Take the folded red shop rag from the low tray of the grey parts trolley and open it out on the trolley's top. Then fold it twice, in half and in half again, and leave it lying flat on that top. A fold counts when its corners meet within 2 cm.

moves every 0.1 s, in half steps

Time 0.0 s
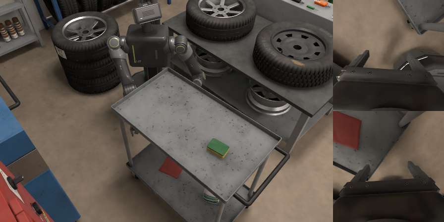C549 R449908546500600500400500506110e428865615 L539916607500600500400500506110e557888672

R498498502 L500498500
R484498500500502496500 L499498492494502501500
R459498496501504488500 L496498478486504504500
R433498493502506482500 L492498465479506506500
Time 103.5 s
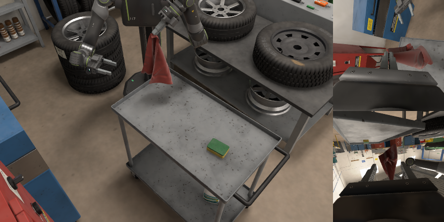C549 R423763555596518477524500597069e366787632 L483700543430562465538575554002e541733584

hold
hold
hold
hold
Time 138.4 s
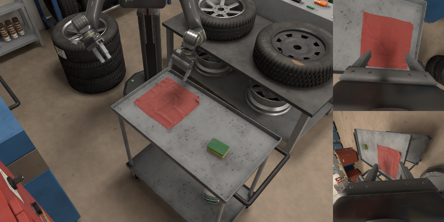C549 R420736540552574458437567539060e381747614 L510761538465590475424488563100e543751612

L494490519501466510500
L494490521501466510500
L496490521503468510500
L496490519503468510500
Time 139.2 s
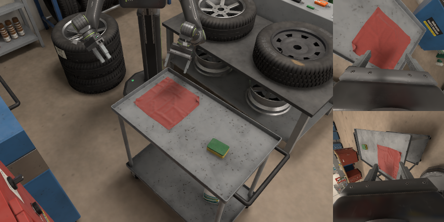C549 R420735540552574458437567539060e381747614 L508757545468586461406475522100e543757619

hold
hold
L516516496508498495496
L535532490515494490488
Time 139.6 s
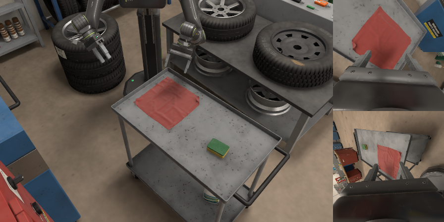C549 R420736540552574458437567539060e381747614 L508758545468587461405474520100e543757619

L548544483519490488500
L558554479523486485483
L562558479524484483500
L562556479524486483492
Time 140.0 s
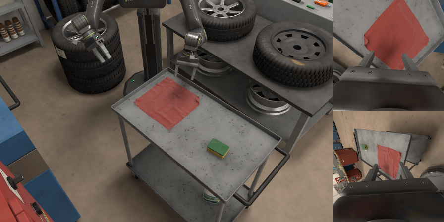C549 R420736540552574458437567539060e381747614 L522771540482595476402483506080e544754616

L562556479526486483500
L562558479524486483494
L560560481523486485500
L557562484521488486500
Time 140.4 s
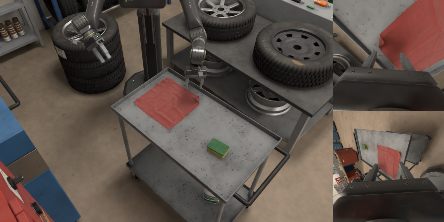C549 R420736540552574458437567539060e381747614 L535784535495600494400495493066e543748609

L543558491513492491500
L526550497504496496500
L512528501
hold
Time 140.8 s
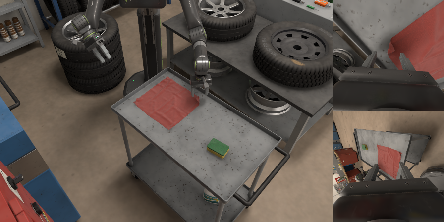C549 R420736540552574458437567539060e381747614 L542795533500600501401500489066e542745606

hold
hold
hold
L500498502
L500504500
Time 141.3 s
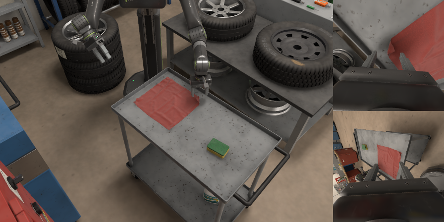C549 R420736540552574458437567539060e381747614 L542795533500600500401500489066e542745607

L500512498
L500520496
L499526494
L500526496
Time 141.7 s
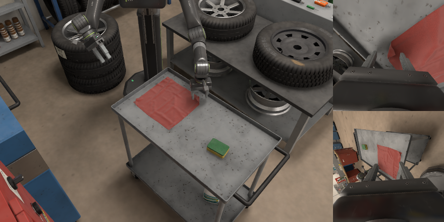C549 R420736540552574458437567539060e381747614 L542800531500600500401500489066e541744605

L498522500
L498514502500500500488
L500504502
L500498502500500498477
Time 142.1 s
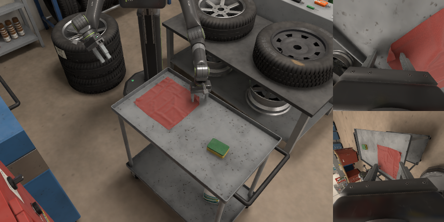C549 R420735540552574458437567539060e381747614 L542804531500600501401500489066e540744604

hold
L498498504500500500467
L500496502
L500496502498500500485
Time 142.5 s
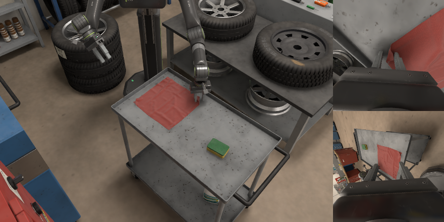C549 R420736540552574458437567539060e381747614 L542804531500600501401500489033e539744604

L500496504
L501496506500500500489
L502494502
L500494502500500500490
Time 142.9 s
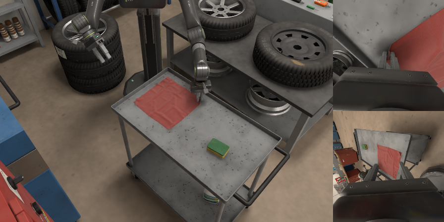C549 R420735540552574458437567539060e381747614 L543803531500600500401500489010e540744605

L500496504
hold
L500496504
hold
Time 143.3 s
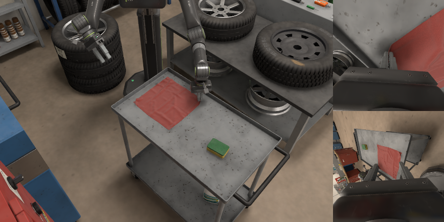C549 R420736540552574458437567539060e381747614 L543803531500600500401500489002e540744605

hold
hold
L491484509496508498500
L482468518494516497500
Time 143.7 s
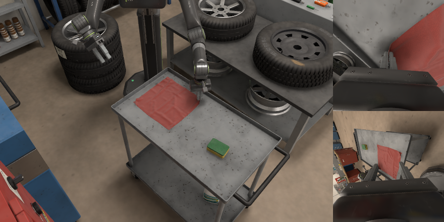C549 R420736540552574458437567539060e381747614 L542801532501600498400501493002e540746606

L475460527492522497500
L471452529490528497500
L469450532487532495500
L469452530487532495500
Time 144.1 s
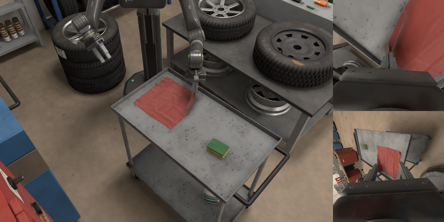C549 R420736540552574458437567539060e381747614 L536790538503599488401505515002e541753614

L469456530489530495500
L469458530489532495500
L469460530487532495500
L467464532487530495500
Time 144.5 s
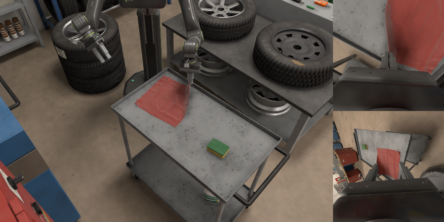C549 R420736540552574458437567539060e381747614 L529781544503598478408511537002e540759621

L467466532489530495500
L469470530489532495500
L471474529487532495500
L471478529487530495500
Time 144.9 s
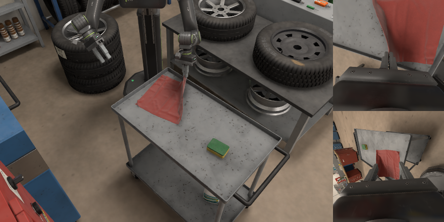C549 R420736540552574458437567539060e381747614 L523776550500595470418517554002e537763626

L469488530487530495500
L469498530487532495500
L469506532487532495500
L469514530487530495500
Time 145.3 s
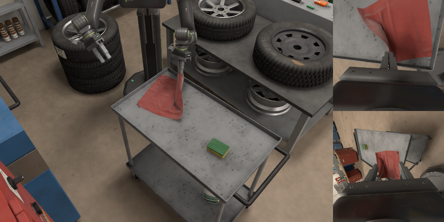C549 R420736540552574458437567539060e381747614 L515775557495592460436527572002e532768635

L471522529487530495500
L469526530487532495500
L469528532487532495500
L469532532487530495500
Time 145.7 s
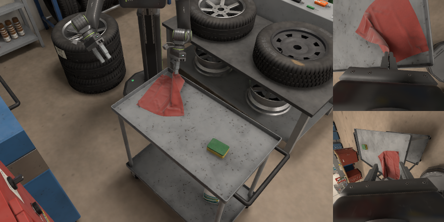C549 R420736540552574458437567539060e381747614 L509782564488588454456537582002e525774648

L469536530487530495500
L471538529487530495500
L473540529487530495500
L473540527487528495500
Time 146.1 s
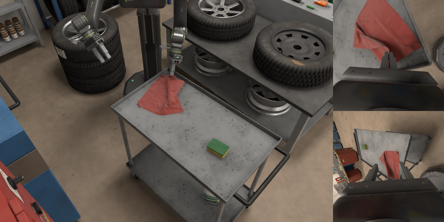C549 R420736540552574458437567539060e381747614 L503789569481584450474545586002e518776662

L476532523490524497500
L484524518494518497500
L493512511
L498502504
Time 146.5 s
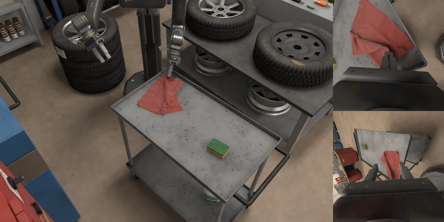C549 R420736540552574458437567539060e381746614 L499795573476582448487550586002e515777669

hold
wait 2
L493502509498500504500
L484506516499498508500
L478508521499496510500
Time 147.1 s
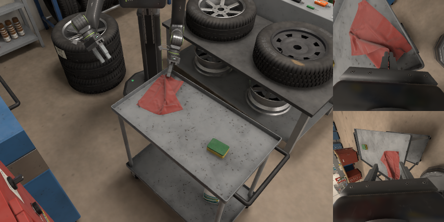C549 R420736540552574458437567539060e381747614 L497796574474581448484550585002e513777672

L477510525497494512500
L477512525498494514500
L478512523499496512500
L484514518
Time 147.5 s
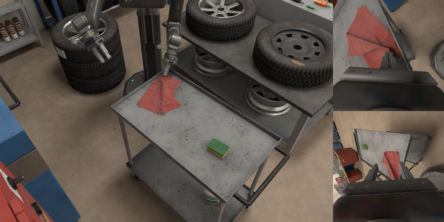C549 R420735541552574458437567539060e381747614 L492798579468578446476549584002e507776679

L489514511500498502510
L495508507
L498500500498500500521
L502496496
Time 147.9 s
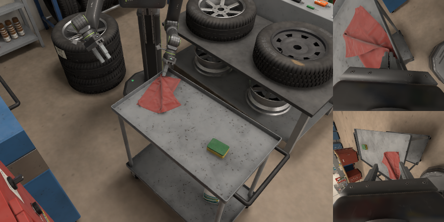C549 R420736540552574458437567539060e381746614 L490801581468578446475548584002e504775682

L506494495
L506494495
L504496496
L502498498
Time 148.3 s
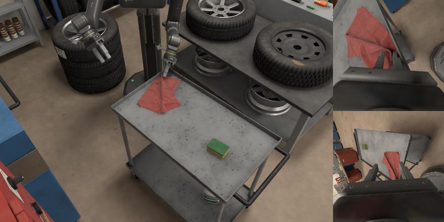C549 R420736540552574458437567539060e381746614 L491800579468577445475549584023e506776680

hold
hold
L505488508502500502500
L511476513
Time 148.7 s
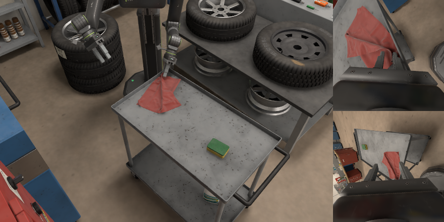C549 R420736540552574458437567539060e381746614 L491799579468578446475548584023e507776680

L518462514
L521448512500500500508
L521436494506496503500
L519432472513490507522
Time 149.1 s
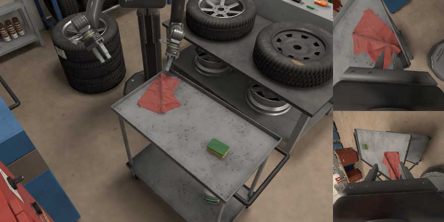C549 R420735541552574458437567539060e381746614 L496788580467578447473546585023e514777675

L513436452519484512500
L508442443524480513524
L507444439526480515500
L505442439526480515519
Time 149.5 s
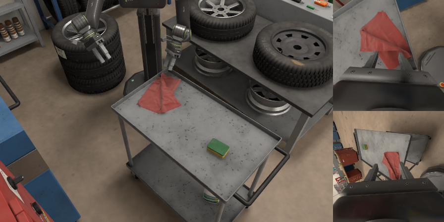C549 R420736540552574458437567539060e381746614 L498775568466583457458528586058e526774649

L503440437524482513500
L499442436521484512528
L491450441513490507500
L485462453504496504500
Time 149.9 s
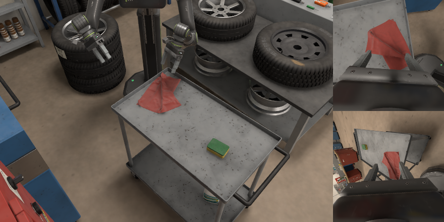C549 R420736540552574458437567539060e381747614 L497763553464587466446511584100e532763625

L487478475
hold
hold
hold
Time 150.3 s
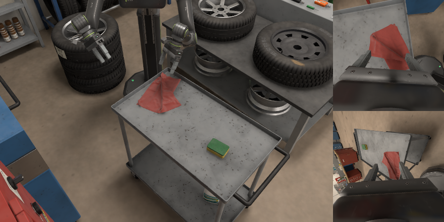C549 R420735540552574458437567539060e381747614 L496760550464587466446510583100e531761621

hold
hold
hold
L500500502
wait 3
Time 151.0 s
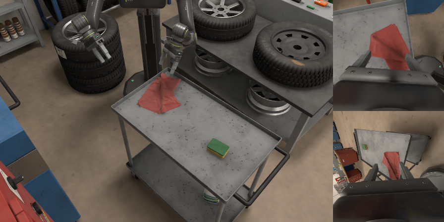C549 R420736540552574458437567539060e381747614 L496760550463587466446510583100e531761621

L505510491504494498493
L510522481509486495482
L515532474515480492500
L519536470517476490470
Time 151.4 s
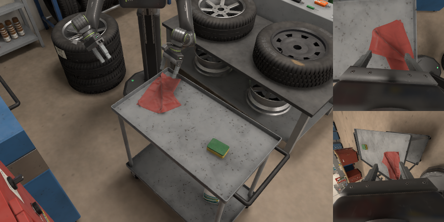C549 R420736540552574458437567539060e381747614 L498766545471591470437505577089e529760619

L519540468517474490500
L518540466517474490477
L520540466519474490500
L521540468519474490488
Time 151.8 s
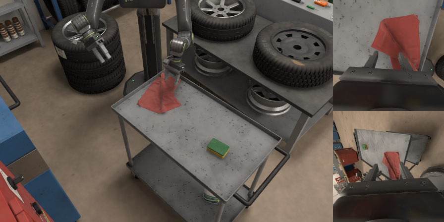C549 R420735540552574458437567539060e381747614 L502775538482596478424501565059e525756613

L519542468517474490500
L519540468517474490489
L519538468519472490500
L519540468517474490491
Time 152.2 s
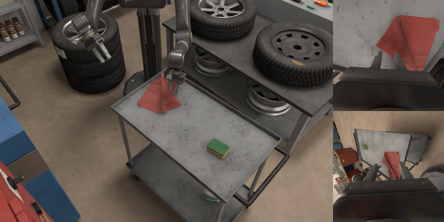C549 R420736540552574458437567539060e381747614 L506784530493599490412499548035e522749605

L517550468515476490500
L513558472513480491500
L508556483508488495500
L503546494
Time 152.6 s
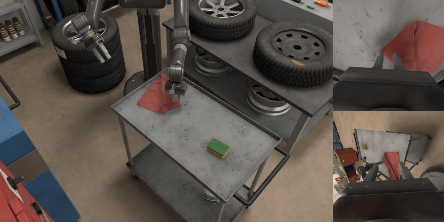C549 R420736540552574458437567539060e381747614 L509798523500600500406500534026e519738597

L500524500
L500504502
hold
L500498504
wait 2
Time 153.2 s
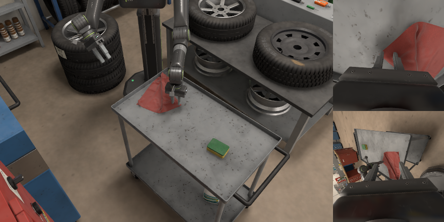C549 R420736540552574458437567539060e381747614 L509800523500600500406500535026e518737596

L501496506
hold
L501496506
hold
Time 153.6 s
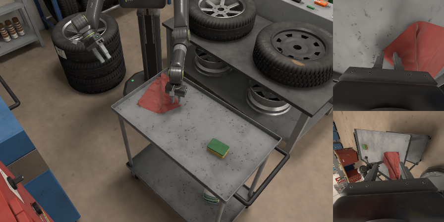C549 R420736540552574458437567539060e381747614 L509800523500600500406500535026e518738597

hold
hold
L503504506
L507516509
L507522511502498500500
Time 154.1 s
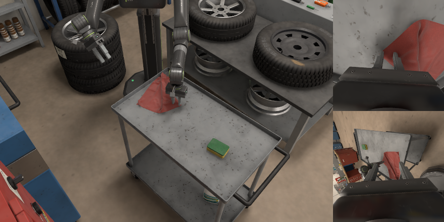C549 R420736540552574458437567539060e381747614 L510802524500600500406500535026e519739597

L503520510
L500514504
hold
L501506506500500500495
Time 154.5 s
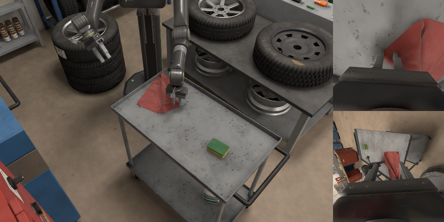C549 R420735541552574458437567539060e381747614 L510804524500600500406500534026e518737596

L500504504
L501502506500500500490
hold
L501502508500500500496
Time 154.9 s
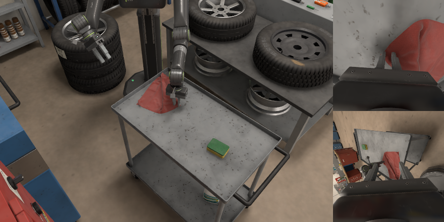C549 R420736540552574458437567539060e381747614 L510804524501600500406501534013e518738596

hold
L499502506500500500496
L501502506
L501502508502500502497
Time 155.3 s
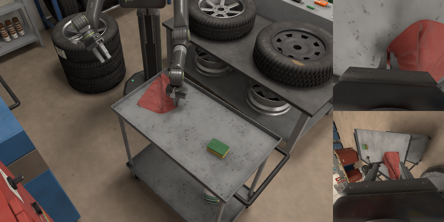C549 R420735540552574458437567539060e381747614 L510804524501600500406501534008e518738597

L501502506
L501502506500500500500
hold
hold
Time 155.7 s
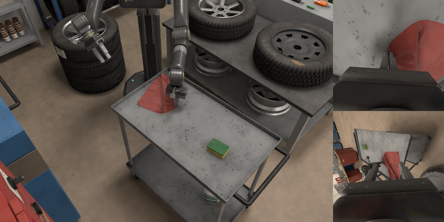C549 R420736540552574458437567539060e381747614 L510804524500600500406500534002e518738597

L501504508
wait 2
L491486509500496500500
L477470509500492502500
L466452506500488502500
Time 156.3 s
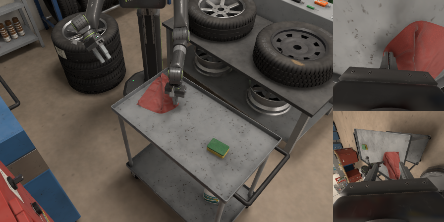C549 R420736540552574458437567539060e381747614 L508802524500600500405500531002e518740598

L459442509500486502500
L453440509500484502500
L451442507500482504500
L448444506498480504500
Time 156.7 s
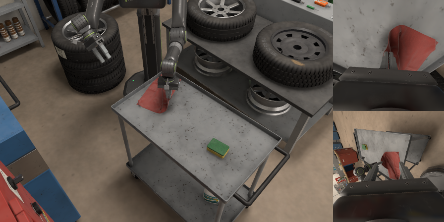C549 R420735540552574458437567539060e381747614 L498789525498600499402498519002e513740598

L443450508498478504500
L437466509498476504500
L433484509500474504500
L435510509500474504500
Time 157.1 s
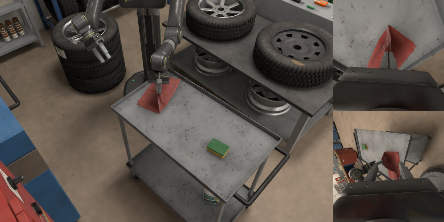C549 R420736540552574458437567539060e381747614 L484782527495600498400495500002e506739598

L439534509498476504500
L443546508498480504500
L449546508498482504500
L470526505498488502500
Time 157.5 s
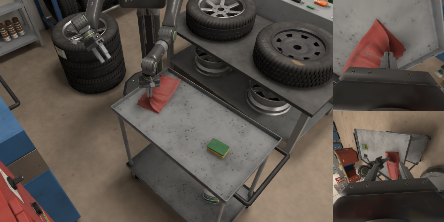C549 R420736540552574458437567539060e381747614 L470791528493600497402493483002e498739600

L492506505
hold
hold
hold
